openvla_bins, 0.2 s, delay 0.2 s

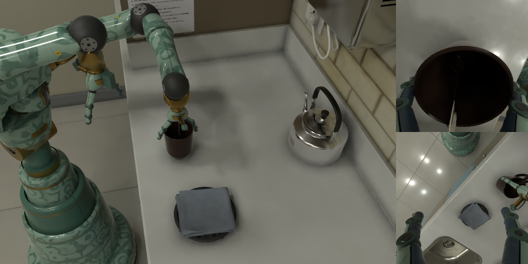R -195 -54 803, 0 69 73, 54 -61 58, 83, tips 0 -50 96, 0 49 97. L -54 4 1074, 0 68 73, -96 21 -20, 83, tips 0 56 93, 0 -50 95. Camera 868, 0 -69 -73

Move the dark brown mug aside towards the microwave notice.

128 128 128 128 128 128 255 128 128 128 128 128 128 128 128 128 128 128 128 156 128 119 131 128 152 129
